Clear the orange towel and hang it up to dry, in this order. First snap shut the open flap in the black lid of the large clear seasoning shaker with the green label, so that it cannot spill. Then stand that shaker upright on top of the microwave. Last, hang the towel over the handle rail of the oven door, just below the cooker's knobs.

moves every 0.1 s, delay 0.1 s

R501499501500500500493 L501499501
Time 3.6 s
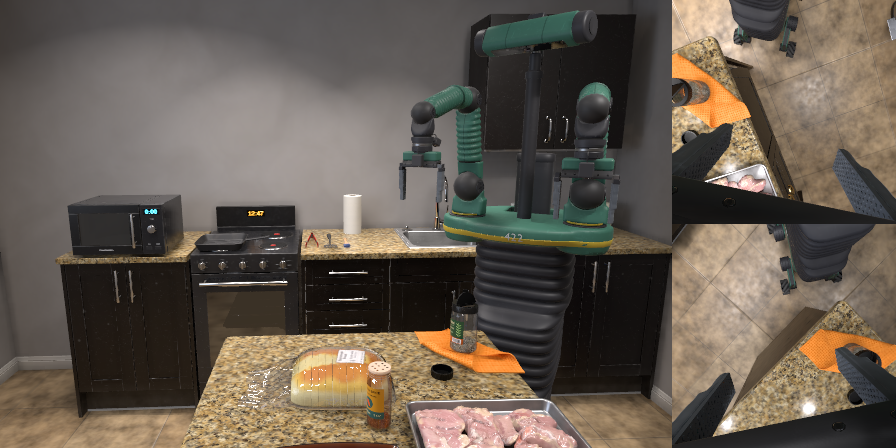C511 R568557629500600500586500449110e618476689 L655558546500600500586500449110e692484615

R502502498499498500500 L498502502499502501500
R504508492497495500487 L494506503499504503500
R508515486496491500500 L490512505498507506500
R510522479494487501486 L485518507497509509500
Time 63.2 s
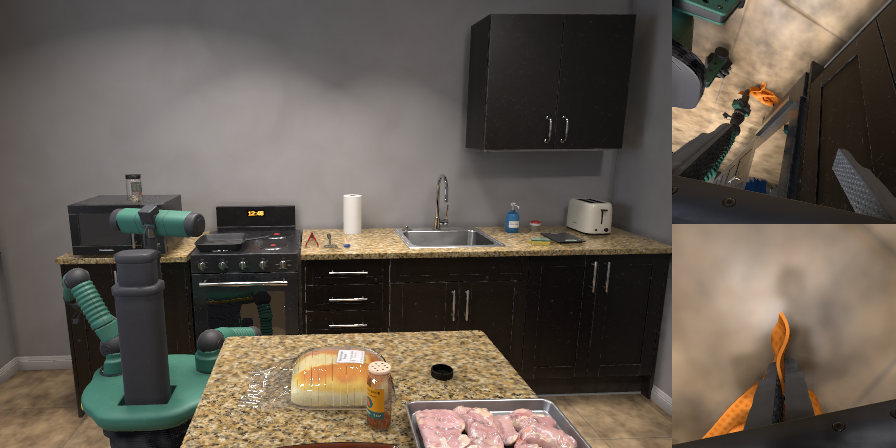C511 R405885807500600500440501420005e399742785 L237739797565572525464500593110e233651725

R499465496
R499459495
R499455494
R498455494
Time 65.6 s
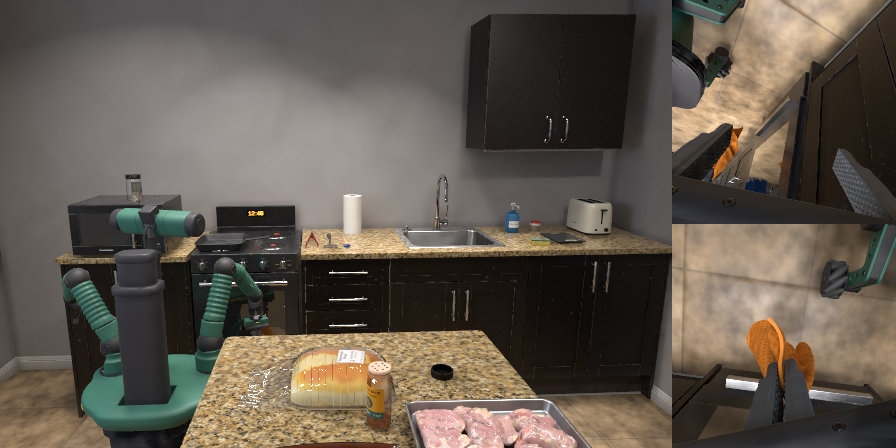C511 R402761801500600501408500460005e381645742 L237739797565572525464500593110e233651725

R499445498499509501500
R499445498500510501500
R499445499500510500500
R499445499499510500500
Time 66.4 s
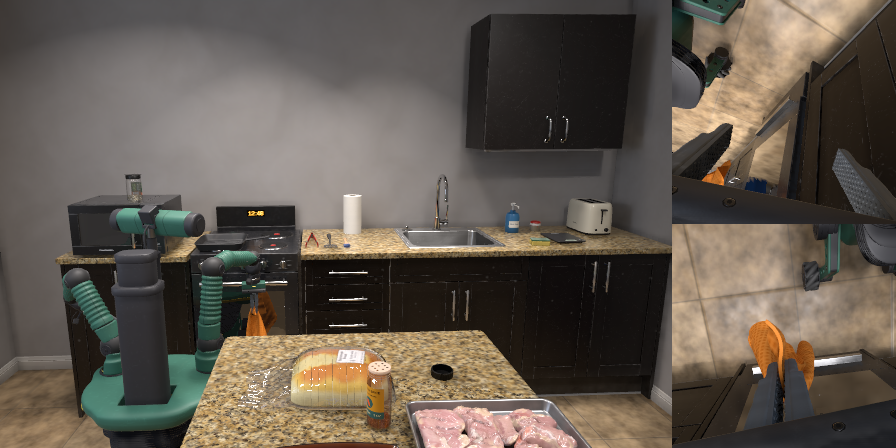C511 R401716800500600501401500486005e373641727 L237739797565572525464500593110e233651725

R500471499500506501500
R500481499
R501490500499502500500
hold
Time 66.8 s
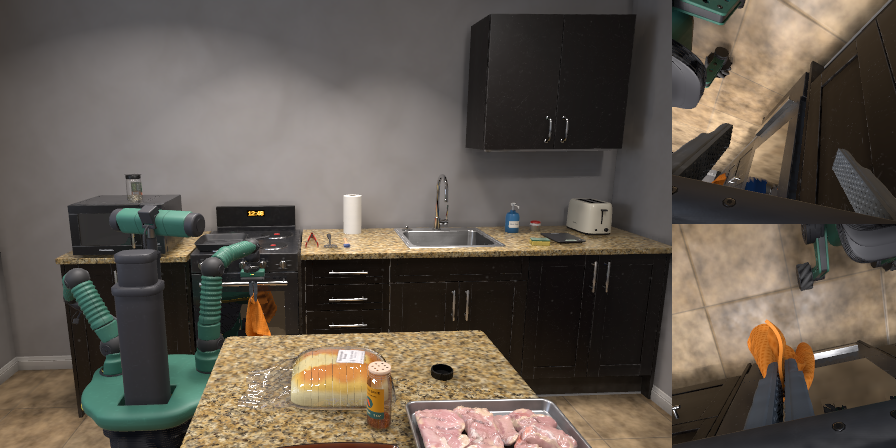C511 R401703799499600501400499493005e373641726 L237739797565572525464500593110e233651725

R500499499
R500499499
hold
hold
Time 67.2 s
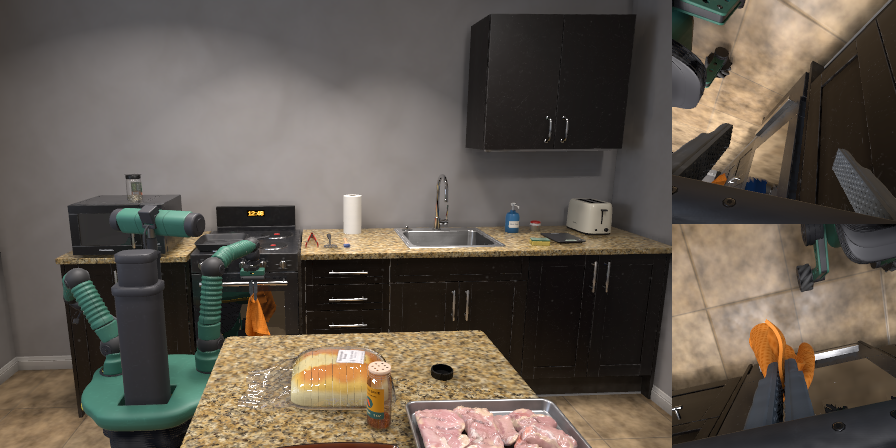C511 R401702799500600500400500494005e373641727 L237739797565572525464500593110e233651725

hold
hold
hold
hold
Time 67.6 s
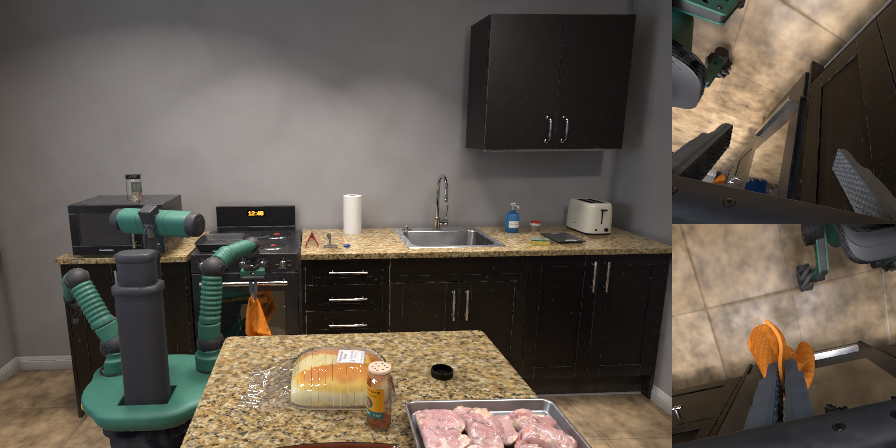C511 R401702799500600500400500494005e373641727 L237739797565572525464500593110e233651725

hold
hold
R501497499 L501497499
R501494499e500496500 L501494499e500496500
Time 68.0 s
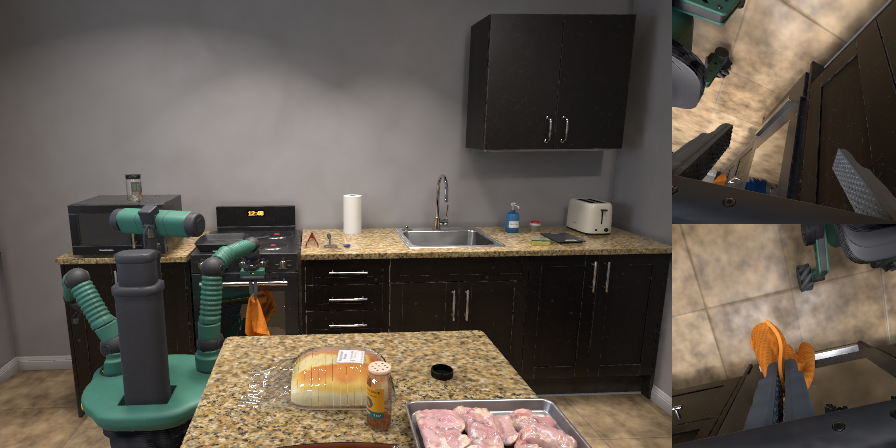C511 R401702799500600500400500494005e373641727 L237739797565572525464500593110e233651725

R500491499e500491500 L500490499e499492500
R500487500e500488500 L500487500e498489501
R501484500e500485500 L500484500e499486501
R501482499e500482500 L501481499e499482501
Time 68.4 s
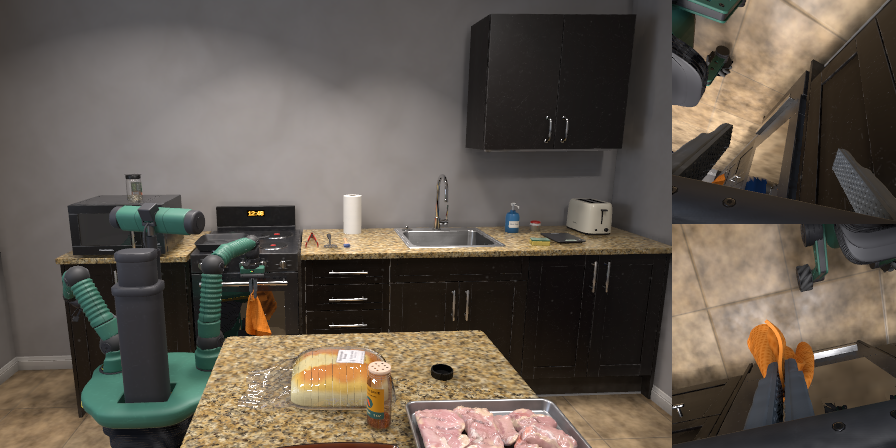C511 R401699799500600500400500494005e373638727 L237735797565572525464500593110e233648725

R500479499e500479499 L501478499e500480500
R500475499e500479500 L500476499e500479500
R501473499e500479500 L500473500e502478500
R501473499e500479501 L501472500e502478500
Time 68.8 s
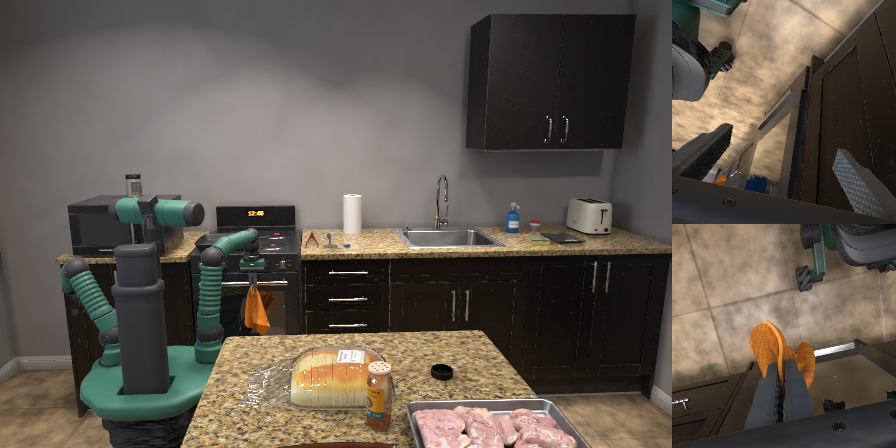C511 R401690799500600500400500494005e373629727 L237727797565572525464500593110e233639725

R501477499e500479500 L501476499e500479500
R500478500e500479500 L500478499e499480500
R500478499e500479500 L500478499e499480501
R500478499e500479500 L501477499e500479501
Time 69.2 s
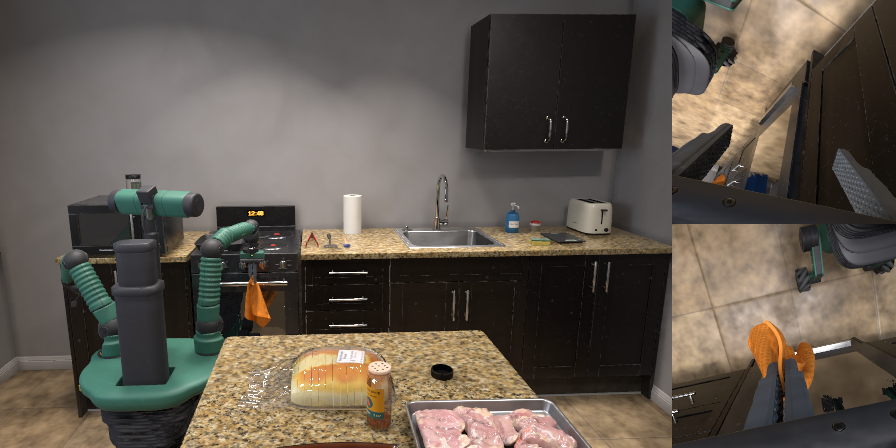C511 R401680799500600500400500494005e373620727 L237716797565572525464500593110e233630725

R501478499e500479500 L501477499e500479500
R501479499e500479500 L501478499e499480500
R501478499e500479500 L500478499e499480501
R501477499e500479500 L500477500e500479501
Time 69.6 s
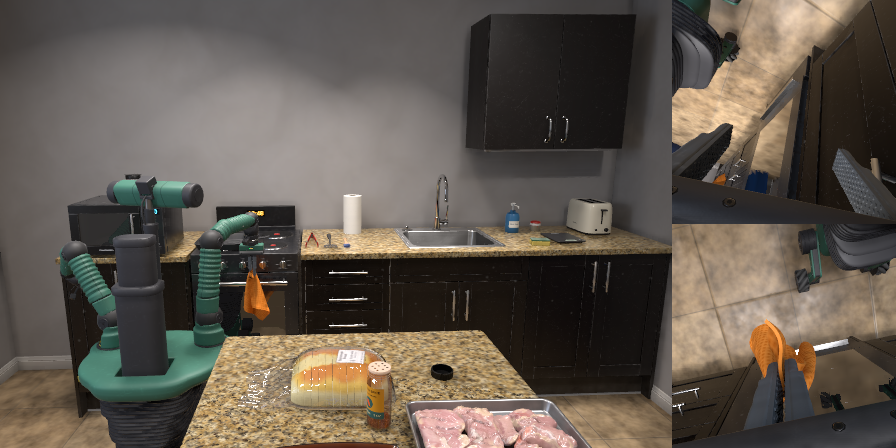C511 R401671799500600500400500494005e373611727 L237707797565572525464500593110e234621725

R500478500e500479500 L501477500e500479501
R500479500e500479500 L501479499e499480500
R501478499e500479500 L501478499e499480500
R501477499e500479500 L500477499e500479500
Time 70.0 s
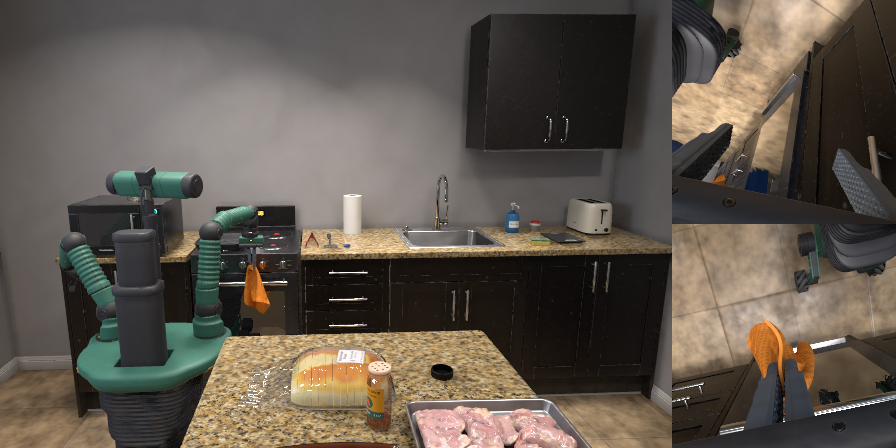C511 R401661799500600500400500494005e373602727 L237698797565572525464500593110e234612725

R500478499e500479499 L500477499e500479501
R500479499e500479499 L501478499e499480501
R501477499e500479500 L501477499e499480500
R501477499e500479500 L500477499e499480500
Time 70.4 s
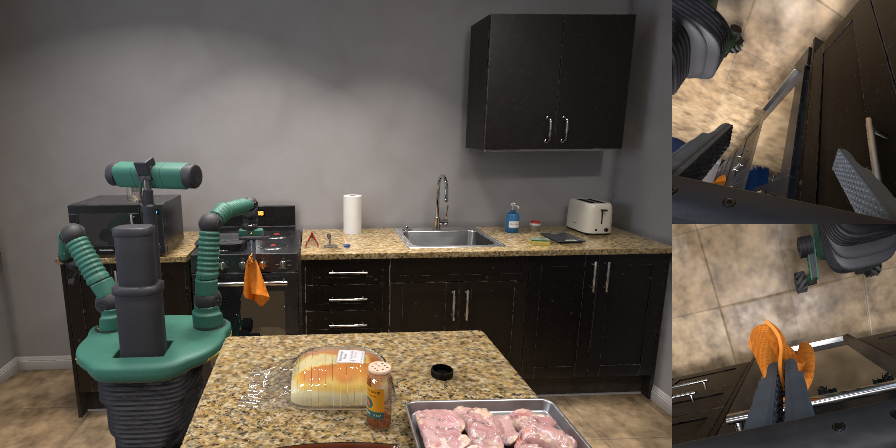C511 R401652799500600500400500494005e373593727 L237689797565572525464500593110e234603725

R501479499e500479500 L500478500e499480501
R501480499e500479500 L501479500e499480501
R500478499e500479500 L501478499e500479501
R500477499e500479500 L501478499e500479501
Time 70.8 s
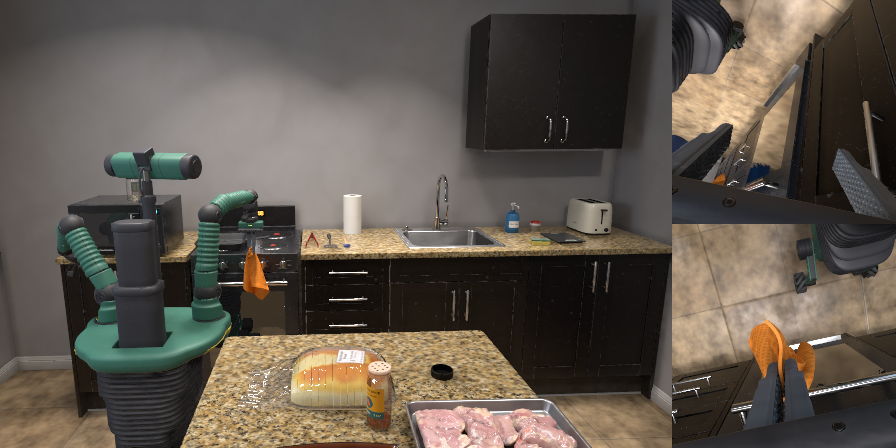C511 R401643799500600500400500494005e373584727 L237680798565572525464500593110e233594725

R501477499e500479500 L501477499e500479500
R501478499e500479500 L500478499e499480500
R501478499e500479500 L500477499e500480500
R501478499e500479500 L501477499e500479501
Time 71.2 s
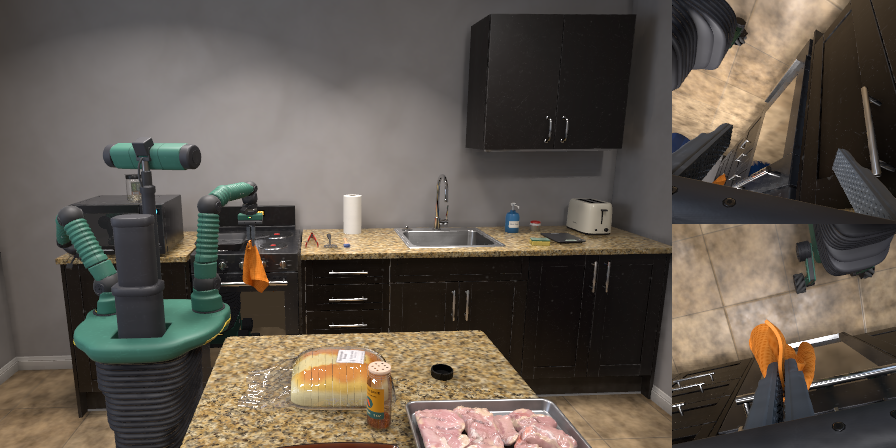C511 R401634799500600500400500494005e373575727 L237671797565572525464500593110e233585725

R501478499e500479500 L501477499e500479501
R501478499e500479500 L501478499e499480500
R500478499e500479500 L500478499e499480500
R500478499e500479500 L500478499e499479501
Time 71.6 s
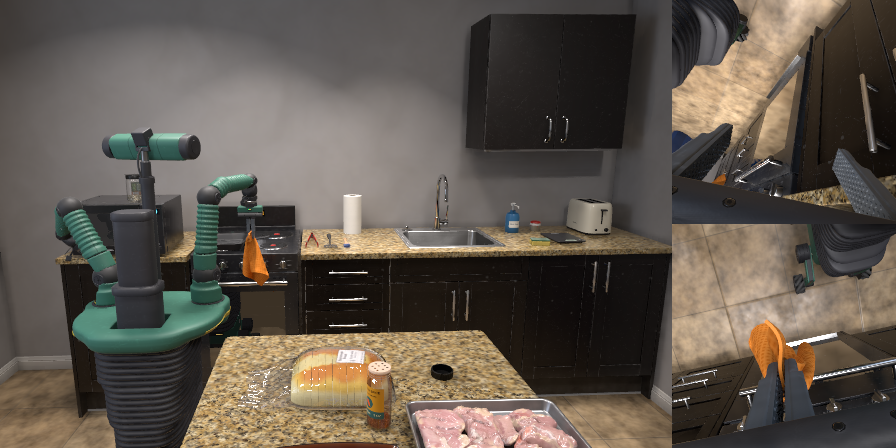C511 R401625799500600500400500494005e373566727 L237662797565572525464500593110e234576725

R501478499e500479500 L501477499e500479501
R501477499e500479500 L501477499e500479500
R501477499e500479500 L501477499e500479500
R501477499e500479500 L500477499e499479501
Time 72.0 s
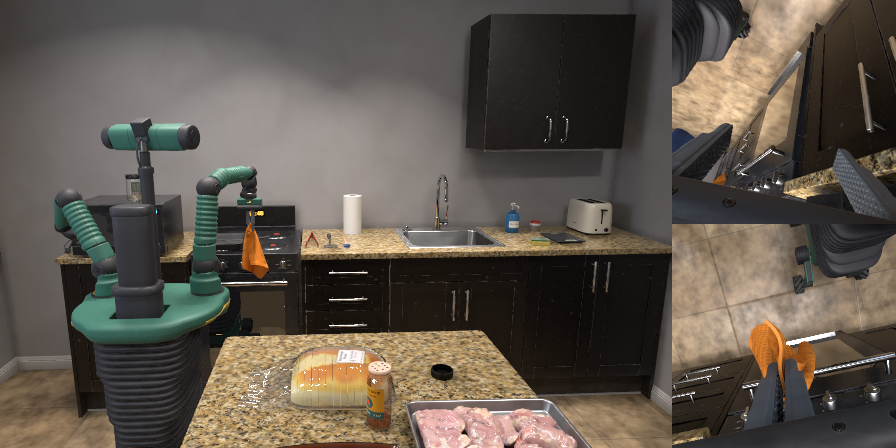C511 R401616799500600500400500494005e373556727 L237653797565572525464500593110e234566725

R500478499e500479500 L501477499e499479501
R500480499e500479500 L501479499e499480501
R501482499e500479500 L501482499e498481501
R501485499e500480499 L500484499e496483501
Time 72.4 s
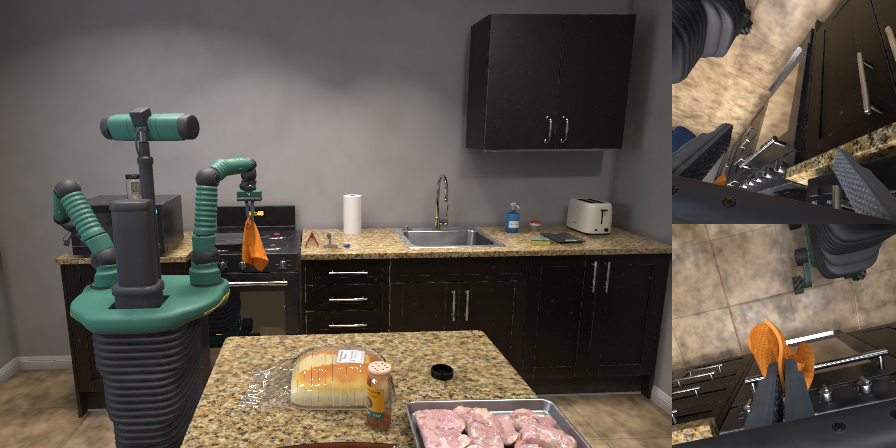C511 R401607799500600500400500494005e373547727 L237644797565572525464500593110e234557725

R501488499e500486499 L500487499e498487501
R501491499501501500500e500492500 L500491499e499493501
Le500497501
hold
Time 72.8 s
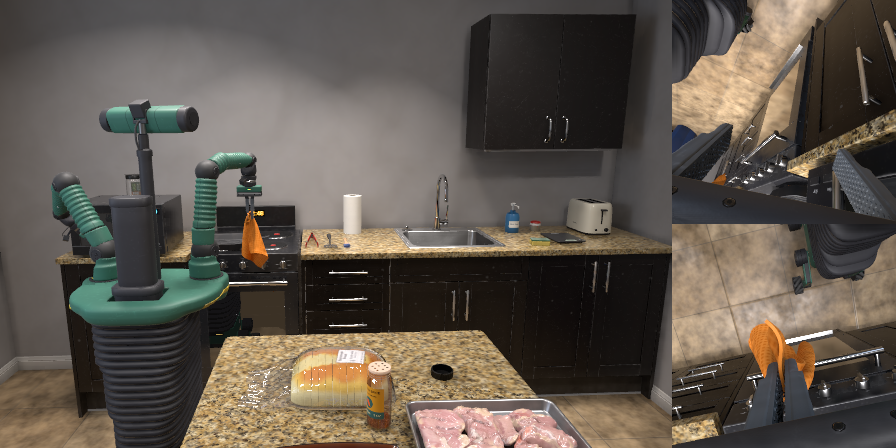C511 R401602799500600500400500494005e373541726 L237639797565572525464500593110e233552725

hold
hold
hold
hold
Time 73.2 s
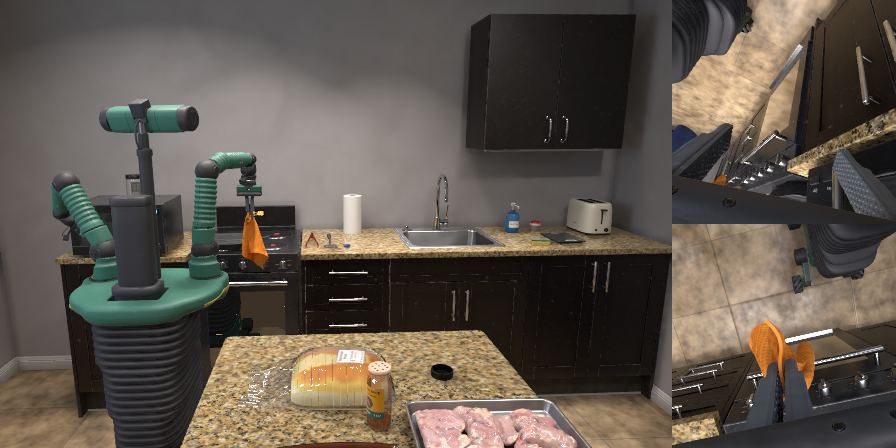C511 R401602799500600501400500494005e373541726 L237639797565572525464500593110e233551725

hold
hold
R497503506
R494508513 L501498499
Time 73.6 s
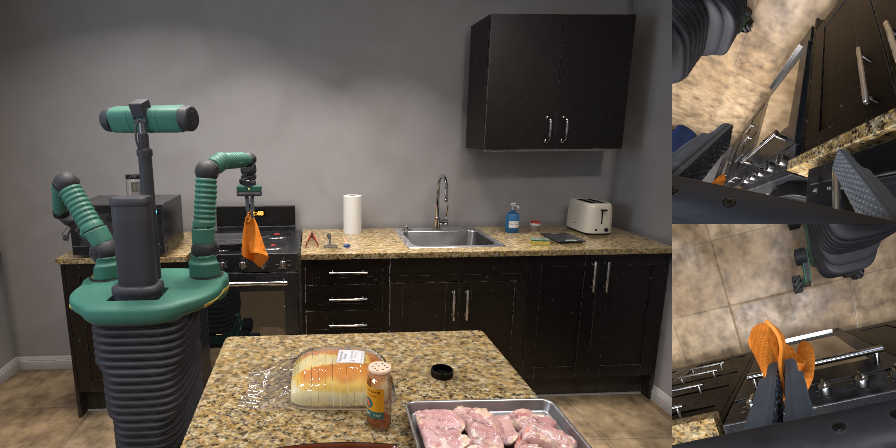C511 R401602799500600501400500494005e373541726 L237639797565572525464500593110e233551725

R492512517 L501498500
R492513518
R491513519
R491513519
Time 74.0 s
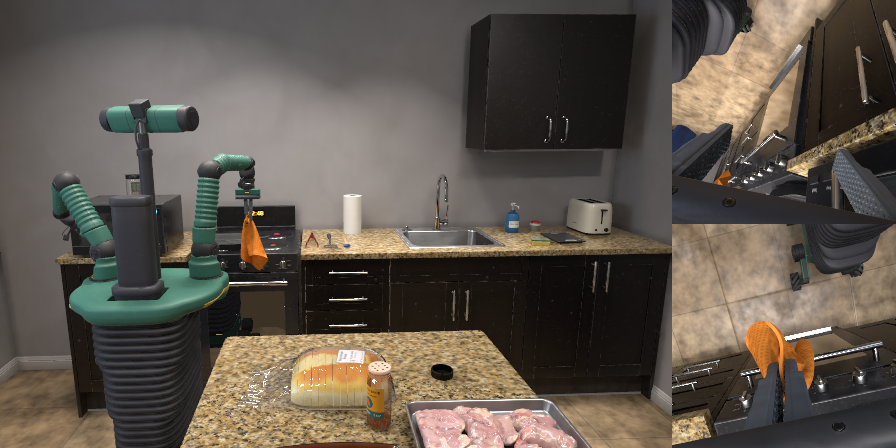C511 R397607806500600500400500494005e375542731 L237639798565572525464500593110e233551725

R491513519
R492513518
R493512517
R495509515
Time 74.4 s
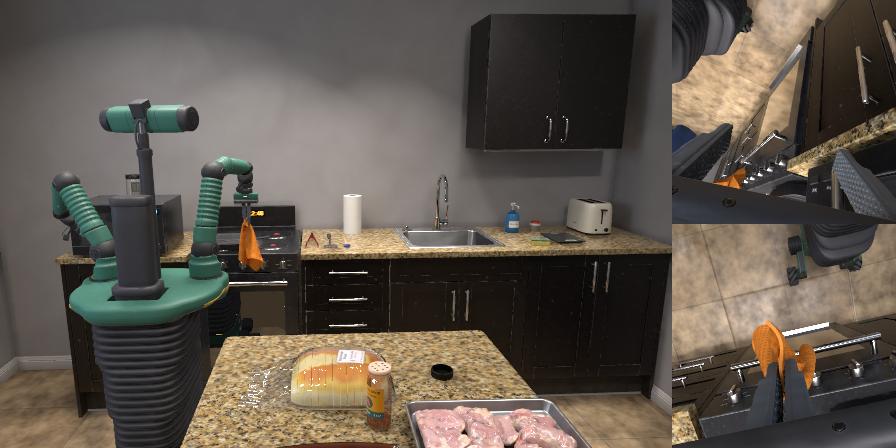C511 R393614815500600500400500494005e377543738 L237639797565572525464500593110e233551725

R497507513
R497507512
R498507512
R499506512
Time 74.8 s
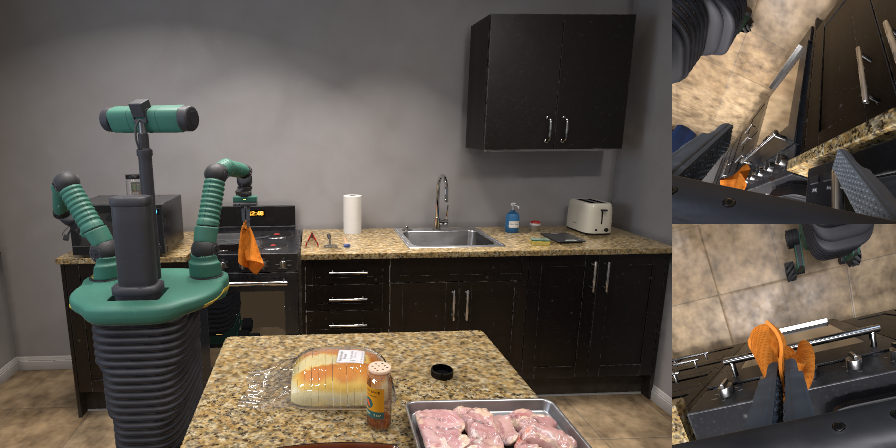C511 R391618821500600500400500494005e378545744 L237639797565572525464500593110e233551725

R499506512
R499506510
R499503506
hold
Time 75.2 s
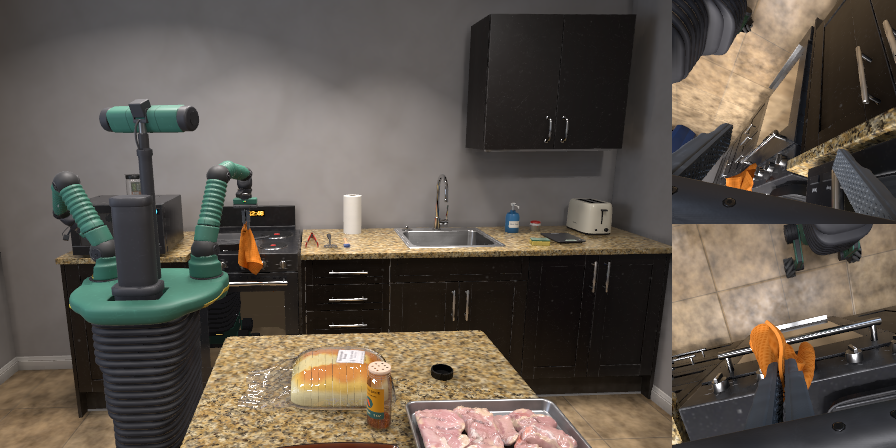C511 R390621827500600500400500494005e379548749 L237639797565572525464500593110e233551725

hold
hold
hold
hold
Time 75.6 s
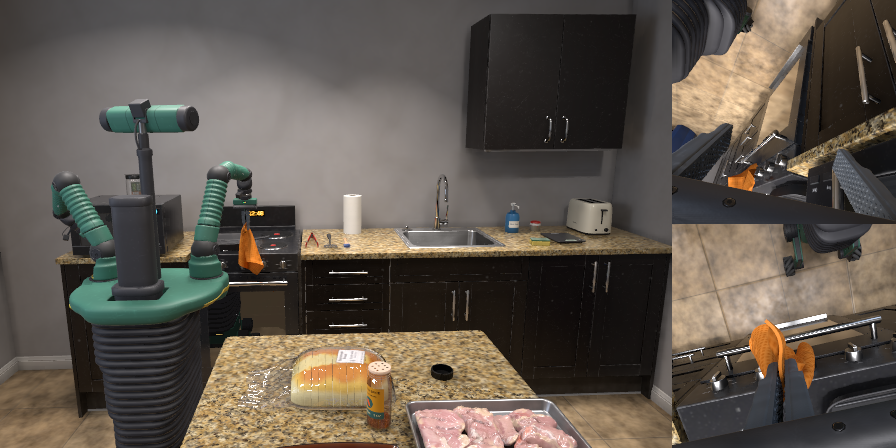C511 R390621827500600501400500494005e379548750 L237639797565572525464500593110e233551725

hold
hold
hold
hold
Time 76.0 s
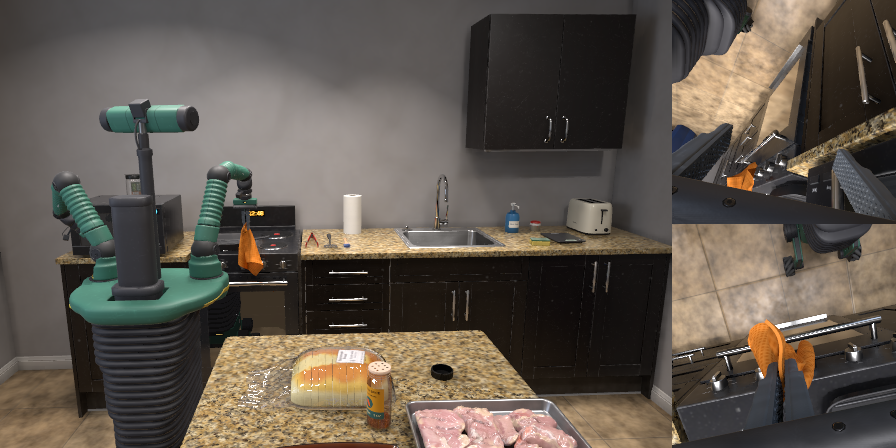C511 R390622827500600501400500494005e379548750 L237639797565572525464500593110e233551725

hold
hold
hold
hold
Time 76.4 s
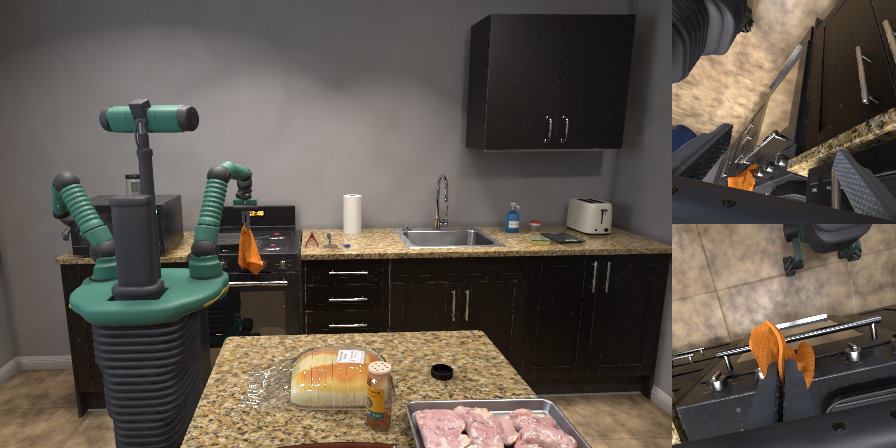C511 R390622827500600501400500494005e379548750 L237639797565572525464500593110e233551725

R501506500
R502514501
R502518501
R502517502
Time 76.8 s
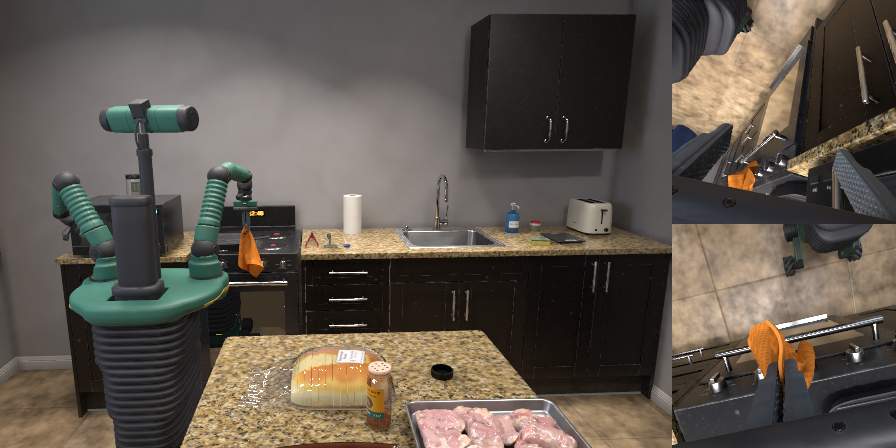C511 R390625828500600500400500494005e379548750 L237639797565572525464500593110e233551725

R502516504
R502514508
R503512512
R504510515
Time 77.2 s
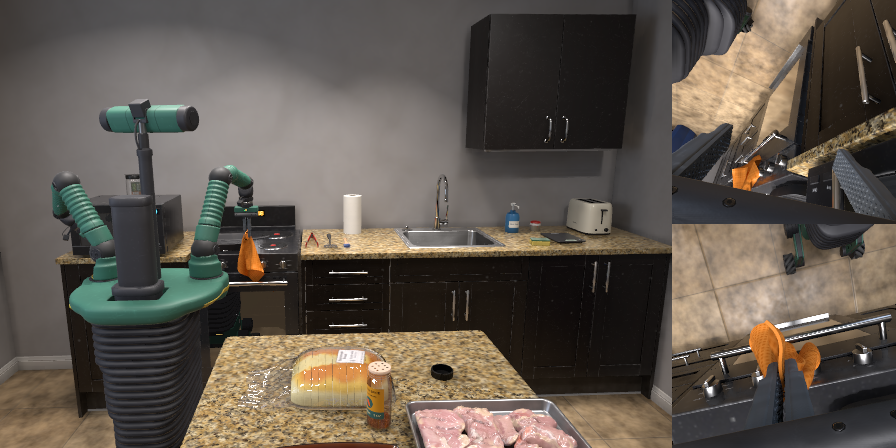C511 R391632830500600500400500494005e380550754 L237639797565572525464500593110e233551725

R504509516
R504508515
R503508515
R503509515
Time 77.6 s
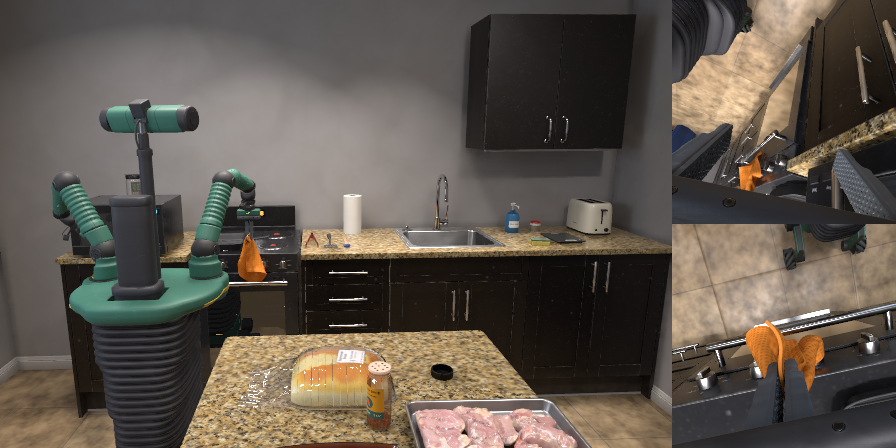C511 R392637837500600500400500494005e382555761 L237639797565572525464500593110e233551725

R503511513
R502514511
R501519506
R501523502
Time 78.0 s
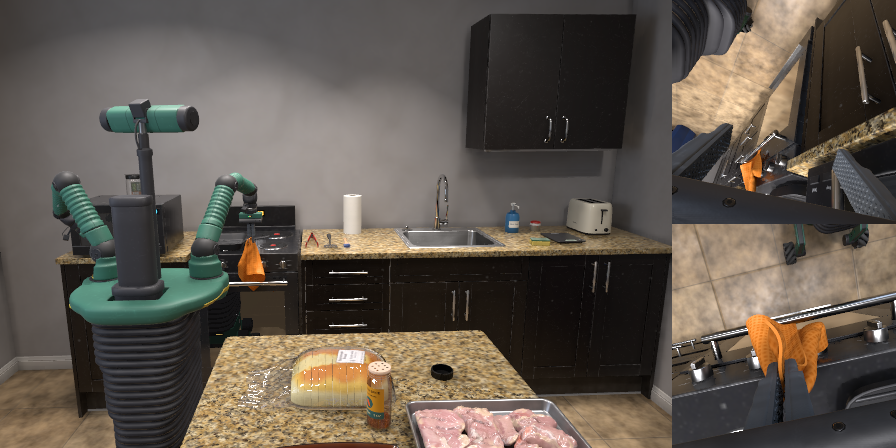C511 R393642843500600500400500494005e383560767 L237639797565572525464500593110e233551725

R501526499
R501526498
R501526499
R500525499
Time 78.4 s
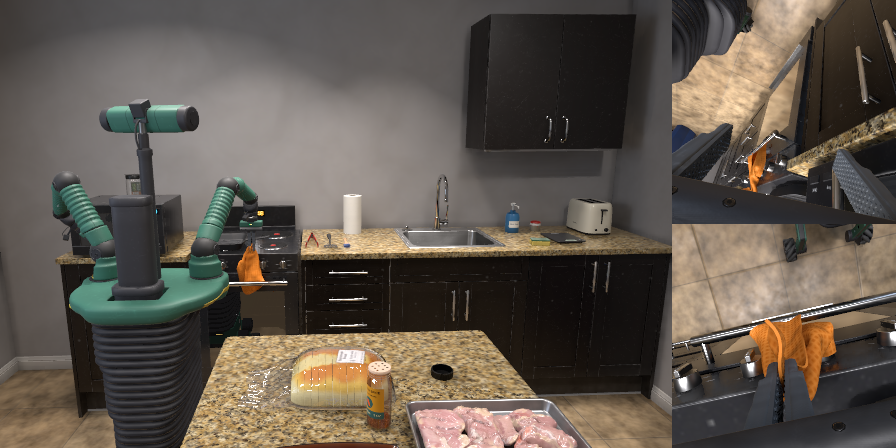C511 R393654844500600500400500494005e384562769 L237639797565572525464500593110e233551725

R500522499
R500518501
R501509502
R501502501
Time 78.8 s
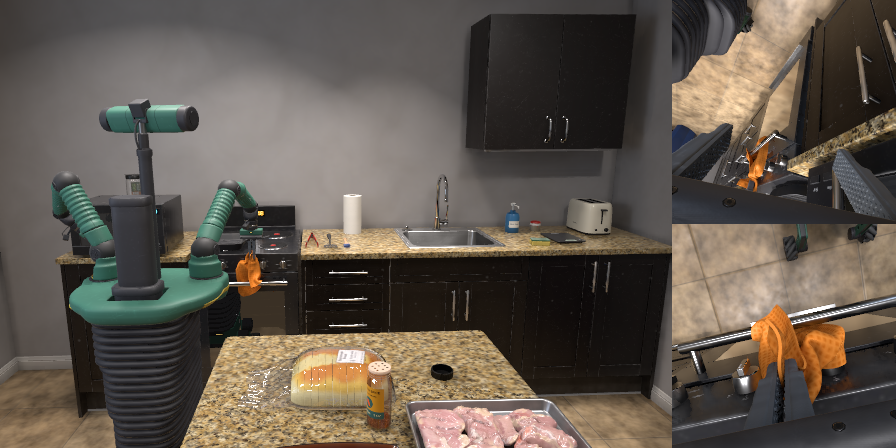C511 R393663843500600500400500494005e384565772 L237639797565572525464500593110e233551725

hold
hold
R501502491
R502505480
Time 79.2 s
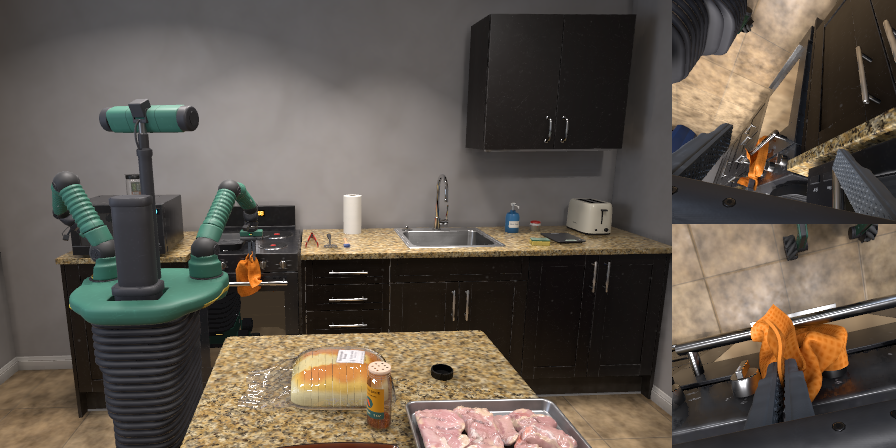C511 R393664843500600500400500494005e384565772 L237639797565572525464500593110e233551725

R502507472
R502507468
R502509467499501500500
R502512468
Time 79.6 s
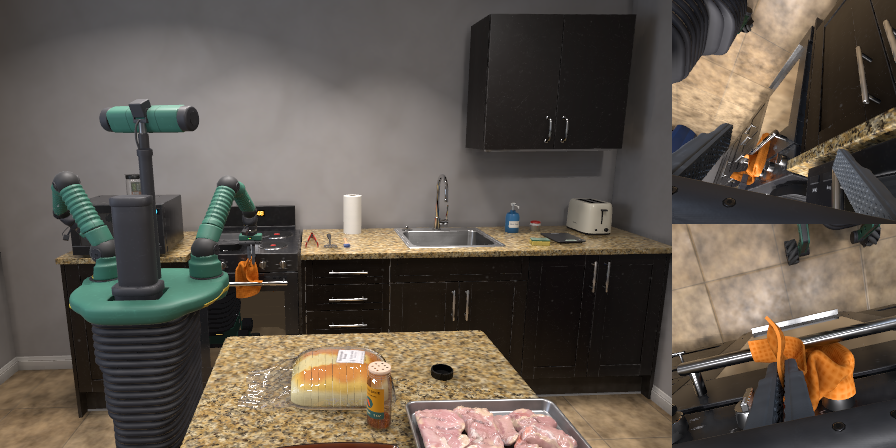C511 R394668833500600501400500494005e384559766 L237639797565572525464500593110e233551725

R502515470
R502518472
R502523476
R502526481
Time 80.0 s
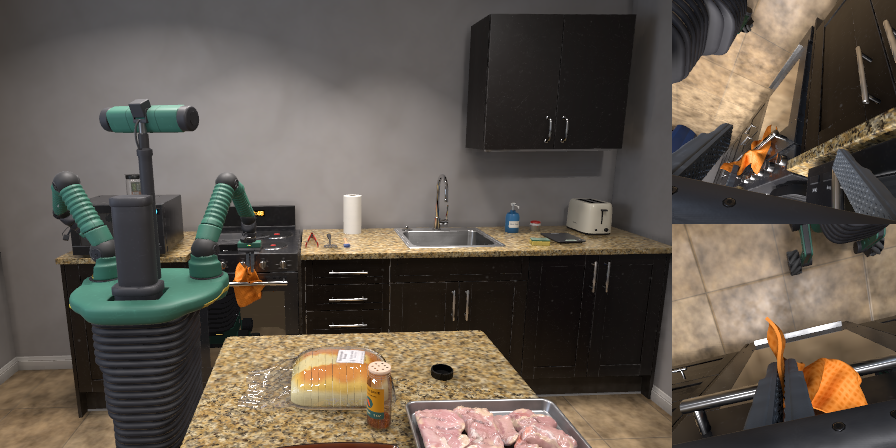C511 R394675820500600500400500495005e384556761 L237639797565572525464500593110e233551725

R501529486
R501531490
R501532495
R500532499
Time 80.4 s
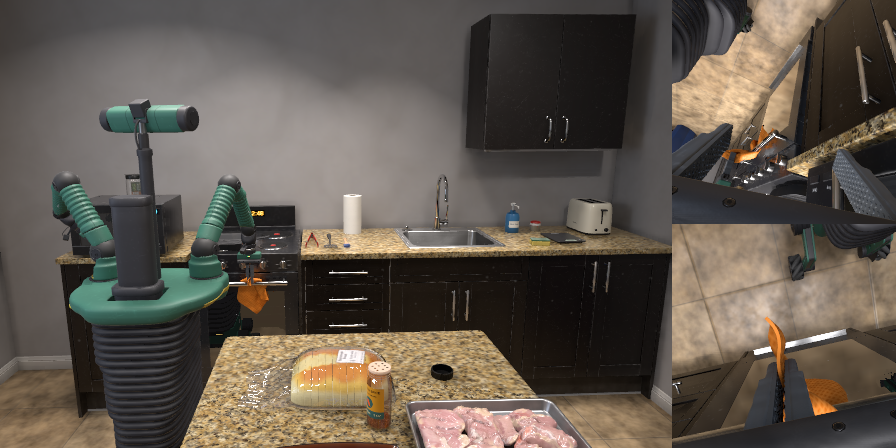C511 R395688814500600500400500495005e386559765 L237639797565572525464500593110e233551725

R500531504
R500530507
R500525508500500500500
R500519507
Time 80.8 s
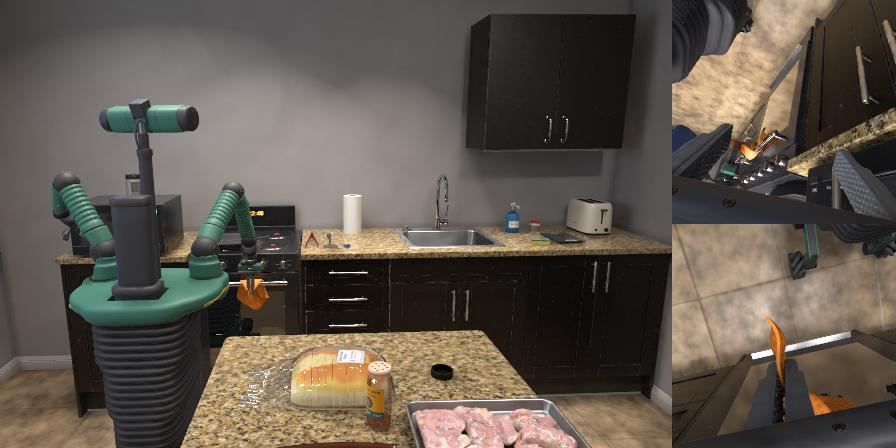C511 R395702816500600499400500495005e388568774 L237639797565572525464500593110e233551725

R500510504501500500500
hold
hold
hold
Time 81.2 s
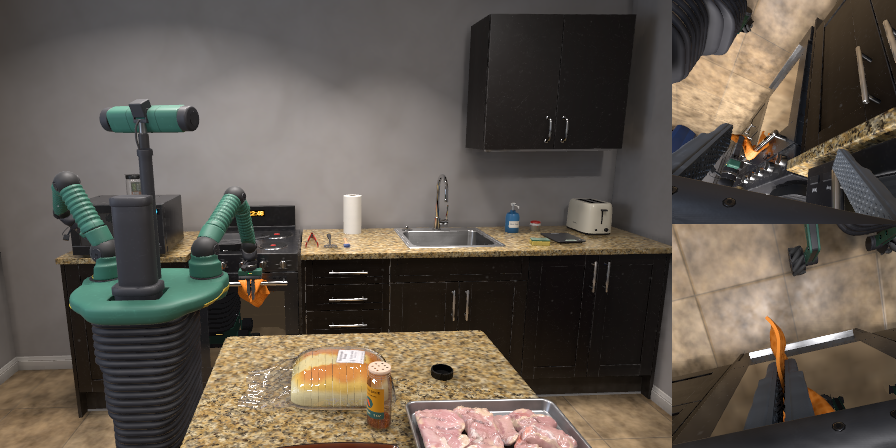C511 R394708818500600500400500494005e388573777 L237639798565572525464500593110e233551725

hold
hold
R500501500502500500500
R500504501504500500500
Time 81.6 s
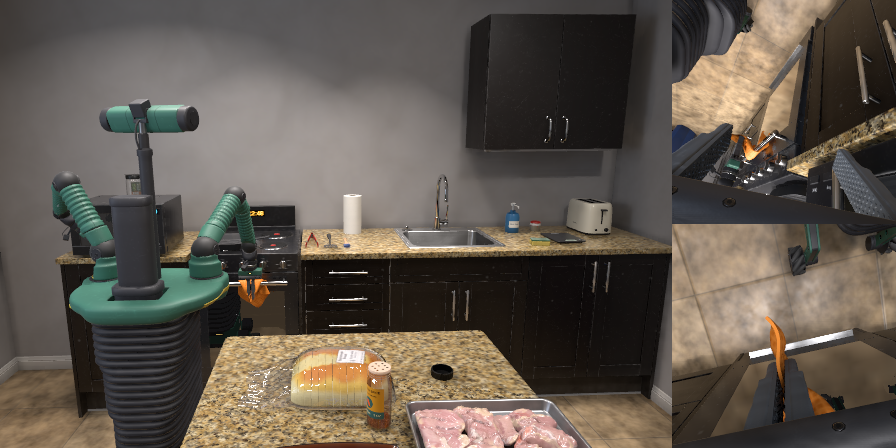C511 R394708818500600500400500494005e388573777 L237639797565572525464500593110e233551725

R500507502507500501500
R501510503509501501500
R501511504510501501500
R500510504510500501500
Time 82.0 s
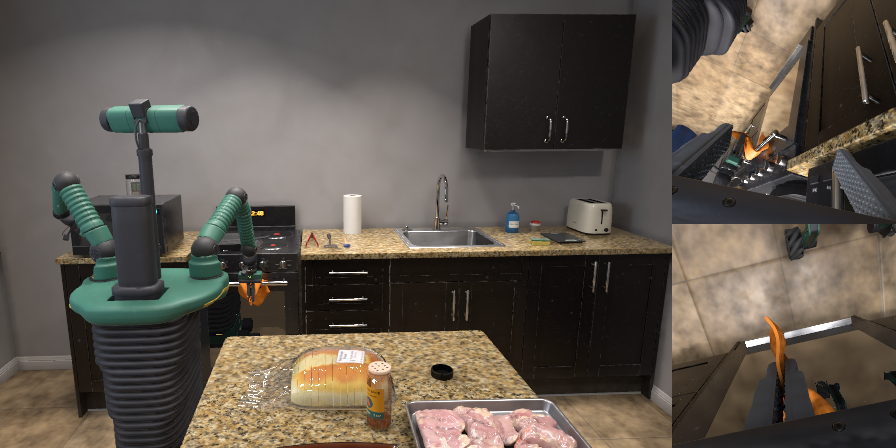C511 R394712819499599511400500495005e390573777 L237639797565572525464500593110e233551725

R499511503510500501500
R500511503511501500500
R501510503510501500500
R500509503509500501500
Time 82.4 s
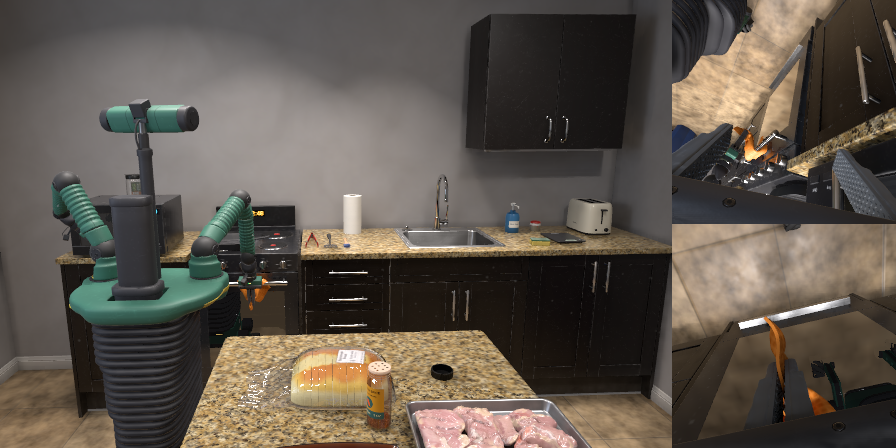C511 R394717821499597525400500495005e394576778 L237639797565572525464500593110e233551725

R500506502507500501500
R500503501505500500500
R500501500
hold
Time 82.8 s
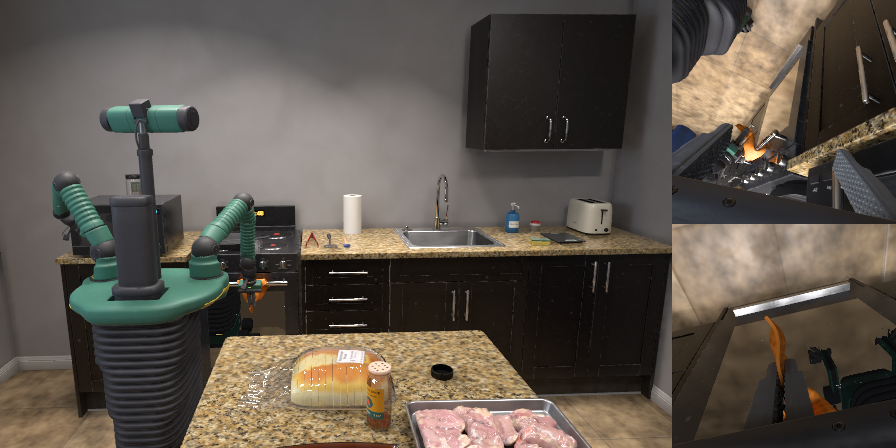C511 R394720822498594534400500494005e397580779 L237639797565572525464500593110e233551725

hold
hold
R500499499500501500540
R500499499500501500540
R500498500500500500540
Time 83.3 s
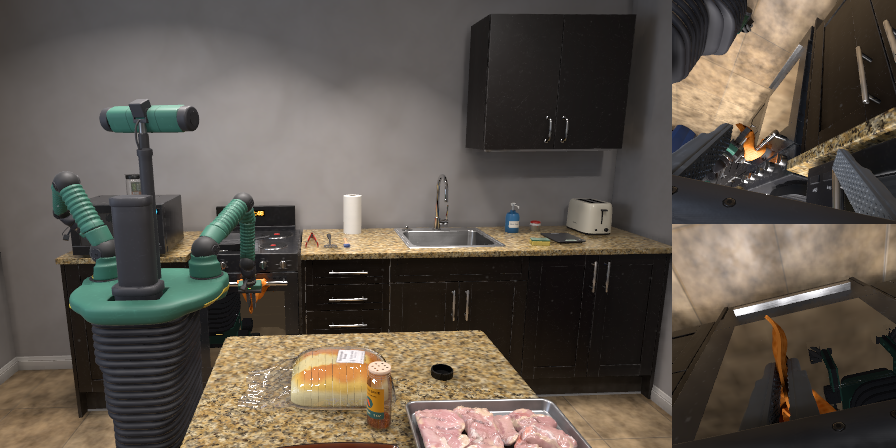C511 R394720822498594534400500495018e397580779 L237639797565572525464500593110e233551725

R501498500500500500540
R501499499500500500527
R500499499
hold
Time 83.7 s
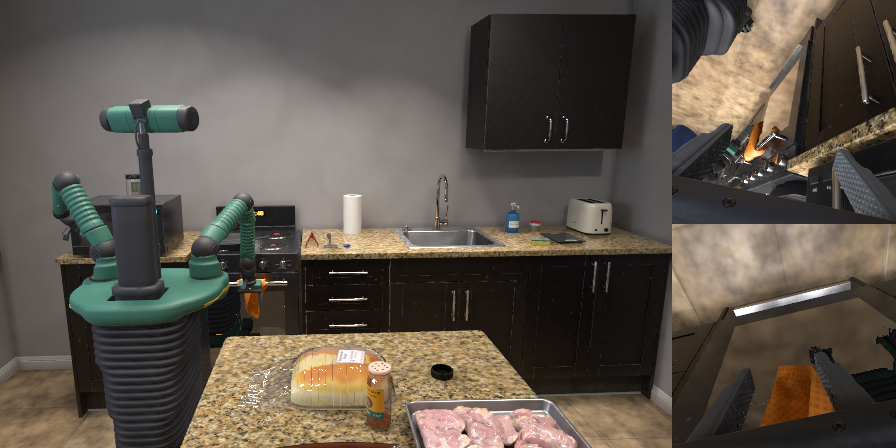C511 R394720822498594534400500495066e397580779 L237639797565572525464500593110e233551725

hold
hold
hold
hold
